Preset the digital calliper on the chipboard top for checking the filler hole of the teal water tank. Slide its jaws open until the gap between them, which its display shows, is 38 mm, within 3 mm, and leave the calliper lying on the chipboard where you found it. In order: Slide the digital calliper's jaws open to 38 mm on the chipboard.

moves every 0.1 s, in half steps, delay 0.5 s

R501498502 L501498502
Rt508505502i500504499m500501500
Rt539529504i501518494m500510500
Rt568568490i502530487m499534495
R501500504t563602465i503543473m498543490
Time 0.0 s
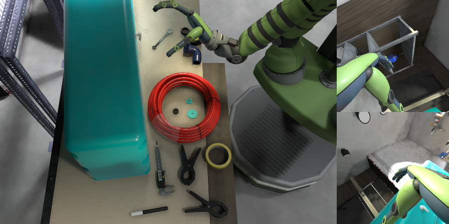C565 R497696409408485464473456586118t515472641i523610644m506610644e619655428 L589749259405483526527500596118t515527641i523390644m506390644e681680302

Rt517612445m498543481
Rt479583454m499527482
Rt477539479i501506493m500513489
Rt487510497i498497503m500501499
Rt496490509i491467525m499472517
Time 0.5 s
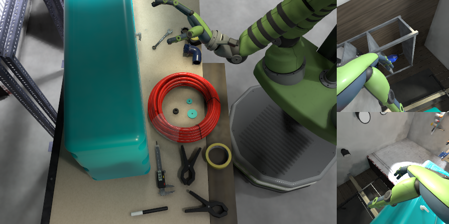C565 R497696409408486464473456586091t586537631i525643629m505644640e619655428 L589750259405483526527500596118t515527641i523390644m506390644e681680302

Rt488473515i487425536m499403519
Rt475456512i490406525m502374471
Rt461445498i498419504m503407442
Rt465457490i501461497m503463449
Rt481477492i501488497m501494482
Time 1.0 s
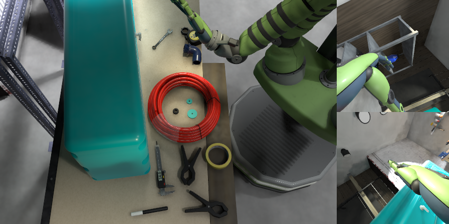C565 R497696409408486464473456586026t569615590i523651624m504662630e619655428 L589750259405483526527500596118t515527641i523390644m506390644e681680302

Rt494492497i500495498m500499496
Rt497496498i500495498m500499497
R502504493504498499500m500499497
R503514480509496496500i501496499m500499497
R505528459519490495500m500499497
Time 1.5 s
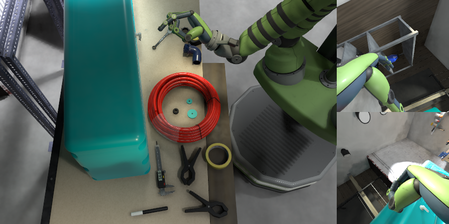C565 R497696409408486464473456586000t525552593i515549647m506534588e619655428 L589750259405483526527500596118t515527641i523390644m506390644e681680302

R508542439529486491500m500500497
R509554424536482488500
R509558415540482486500m500501498
R510560412540480486500
R510560412542480486500
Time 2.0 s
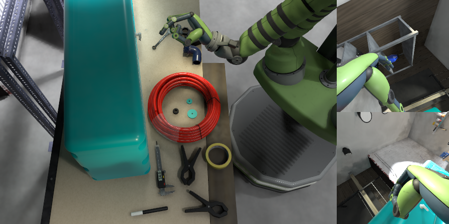C565 R497698406408489462471453583000t522548591i515542644m506533584e619655427 L589750259405483526527500596118t515527641i523390644m506390644e681680302

R509562413542480486500
R509562413542480486500
R506564412542480486500
R506564412539480485500
R504564412539480485500
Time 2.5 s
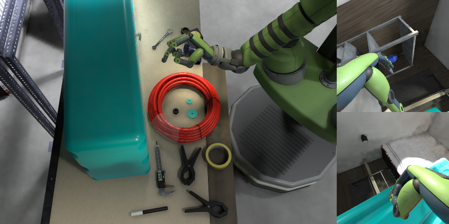C565 R499711388414508450457436564000t522548591i516541644m506534581e619658419 L589750259405483526527500596118t515527641i523390644m506390644e681680302

R505566414540480486500
R503566415542480486500
R502566413542480486500
R502566413542480486500
R502568413542480486500
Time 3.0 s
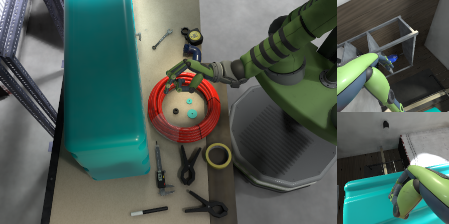C565 R501725369423532445443427537000t522548591i516541644m506534581e619661411 L589750259405483526527500596118t515527641i523390644m506390644e681680302

R499572416540480486500
R497572417540480486500
R496574418539480485500
R494576419541480484500
R493578421542480486500
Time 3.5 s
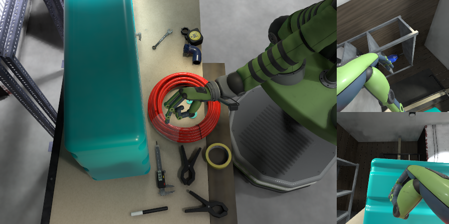C565 R501741351435554448433426507000t522548591i516541644m506534581e618665403 L589750259405483526527500596118t515527641i523390644m506390644e681680302

R490580425542480486500
R487582428540480486500
R483586429540480486500
R480586439532484489500
R479584448522488491500
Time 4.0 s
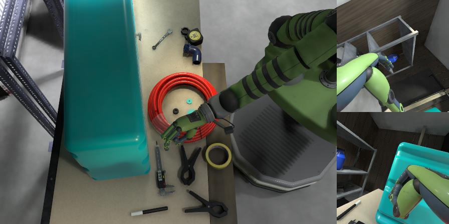C565 R501757335448574458427436478000t522548591i516541644m506534581e614671393 L589750259405483526527500596118t515527641i523390644m506390644e681680302

R481574462511494496500
R483562474
R488542485
R491522495
hold
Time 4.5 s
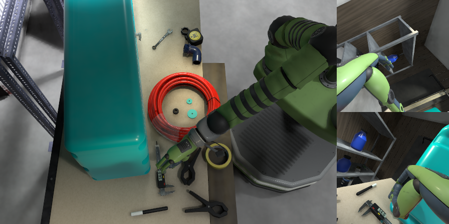C565 R498776321459587473426451454000t522548591i516541644m506534581e605680383 L589750259405483526527500596118t515527641i523390644m506390644e681680302

hold
hold
hold
hold
hold
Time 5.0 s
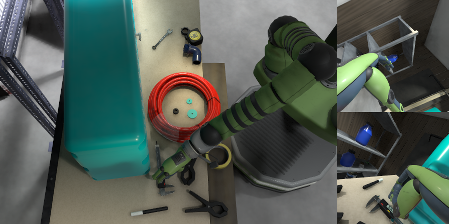C565 R496784318460588475426452453000t522548591i516541644m506534581e601686378 L589750259405483526527500596118t515527641i523390644m506390644e681680302

R500496504
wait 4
R503506503
R505518502
R507528502
R505530502
R503526503
R503520503
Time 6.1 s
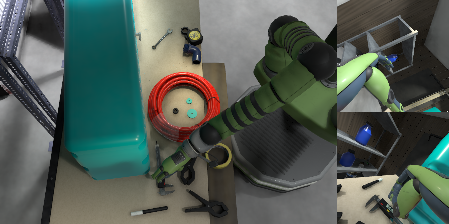C565 R496784318460588474426452453000t522548591i516541644m506534581e600686378 L589750259405483526527500596118t515527641i523390644m506390644e681680302

R501514502
R501512502
R501514502
hold
R498510507 L499498503
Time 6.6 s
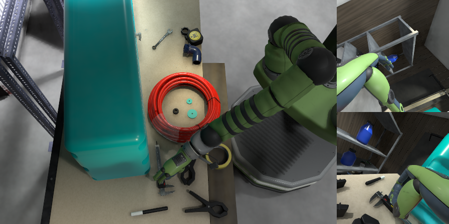C565 R497790318460588474426452453000t522548591i516541644m506534581e600689376 L589750259405483526527500596118t515527641i523390644m506390644e681680302

R498510512
R496510517
R496508523i499498499
R496508527
R495508530
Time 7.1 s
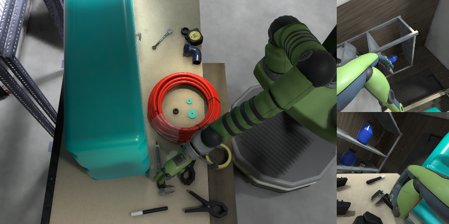C565 R497790318459588474426452453000t522548591i515542644m506534581e601690375 L590750259405483526527500596118t515527641i523390644m506390644e681680302

R495508530
R496508527
R495508521
hold
R497508510i500497499
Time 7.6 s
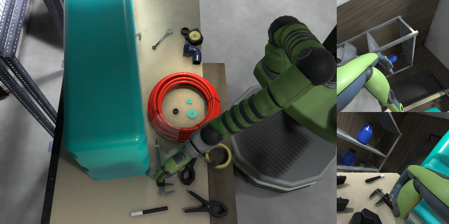C565 R496790321460588474426452453000t522548591i515542644m506534581e599688377 L589750259405483526527500596118t515527641i523390644m506390644e681680302

hold
hold
R500492504
R500482506e512494504
R503458507e526484511
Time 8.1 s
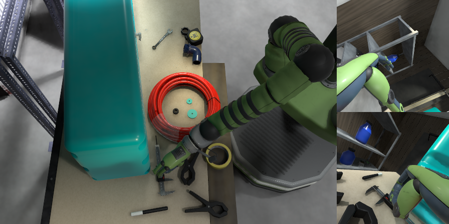C565 R496790324460588474426452453000t522548591i515542644m506534581e598687378 L589749259405483526527500596118t515527641i523390644m506390644e681680302

R511434511i500500501e534468525
R527414519i500501501
R545406532i500501500
R563410544i500501500
R574418551
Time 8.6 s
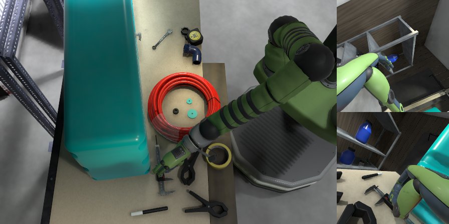C565 R496789325460588474426452453000t522548591i515540643m506534581e600686378 L589750259405483526527500596118t515527641i523390644m506390644e681680302

R573436549
R564454543
R542472531
R522486517
hold
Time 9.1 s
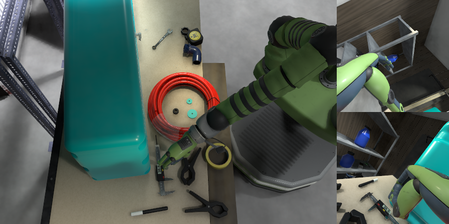C565 R503772329460588474426452453000t522548591i515541644m506534581e611674390 L589749259405483527527500596118t515527641i523390644m506390644e681680302

hold
hold
hold
hold
hold
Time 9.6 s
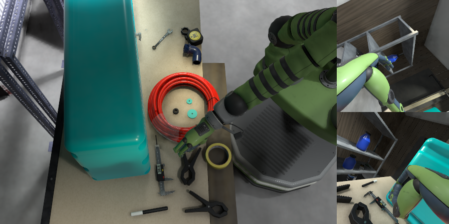C565 R513765336460588474426452453000t522548591i515541644m506534581e620669397 L589749259405483526527500596118t515527641i523390644m506390644e681680302

hold
hold
hold
hold
hold
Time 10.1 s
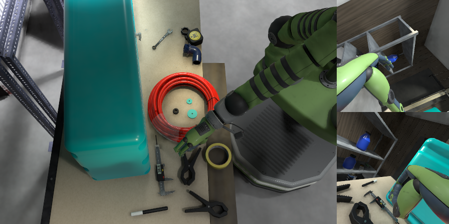C565 R513765336460588474426452453000t522548591i515541644m506534581e620669397 L589750259405483526527500596118t515527641i523390644m506390644e681680302

hold
hold
hold
hold
hold
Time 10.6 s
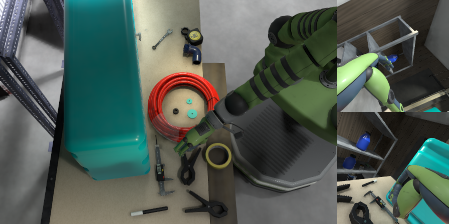C565 R513765336460588474426452453000t522548591i515541644m506534581e620669397 L589750259405483526527500596118t515527641i523390644m506390644e681680302

done
